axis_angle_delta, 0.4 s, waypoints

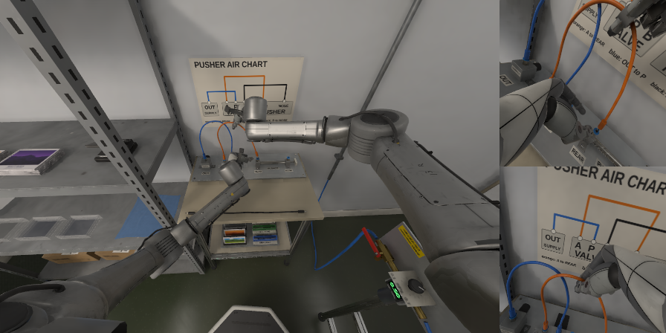R 820 111 266, 22 41 -89, 97 -1 24, 0, tips 18 45 135, 19 56 136, 7 48 68, -11 47 60. L 783 49 107, 62 -65 -45, -65 -74 18, 13, tips 15 -30 134, 16 -72 136, 7 -47 80, -11 -43 72. Base. Head 3 44. Camera 139 5 669, 71 4 -70, 5 -100 0

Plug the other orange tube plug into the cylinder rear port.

right position: 0.0 -0.1 -0.2; rotation: 0.99 0.16 0.01 0.5; thumb: 0.2 1.5 -0.5; index: 0.1 -1.5 -0.6; middle: 0.0 0.0 0.0; ring: 0.0 0.0 0.0
left position: 0.0 0.0 0.0; thumb: 0.0 0.1 0.0; index: 0.0 0.0 0.0; middle: 0.0 0.0 0.0; ring: 0.0 0.0 0.0
base: 0.0 0.0 0.0
